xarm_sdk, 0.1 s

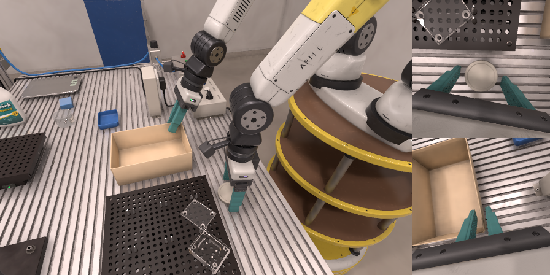R 705 -103 63, 46 3 -89, 2 -100 -2, 21. L 595 152 14, 5 -1 -100, -21 -98 0, 88. Camera 757 460 502, -21 -72 -66, -96 28 1
right.set_servo_cartesian([705.0, -102.5, 63.3, -178.4, -27.7, 0.4])
right.set_gripper_position(159)
left.set_servo_cartesian([594.5, 151.6, 13.8, -179.9, -3.0, -11.8])
left.set_gripper_position(680)

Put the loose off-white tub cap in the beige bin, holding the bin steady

right.set_servo_cartesian([705.1, -102.3, 63.2, -178.4, -27.7, 0.4])
right.set_gripper_position(144)
left.set_servo_cartesian([594.5, 151.8, 14.3, -180.0, -3.0, -11.9])
left.set_gripper_position(649)
